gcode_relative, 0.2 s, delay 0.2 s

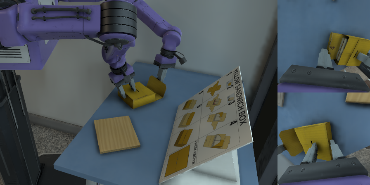R 410 29 50, 30 17 -94, -82 -46 -35, 44. L 566 115 58, -17 -10 -98, -85 -49 20, 0. Base. Camera 349 -844 592, 10 84 -53, 99 -9 5

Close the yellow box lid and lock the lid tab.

T1 G91 G1 X0.0 Y0.0 Z0.0 A0.0 B0.0 C0.0 S43.6
T2 G91 G1 X-4.1 Y-1.6 Z-10.2
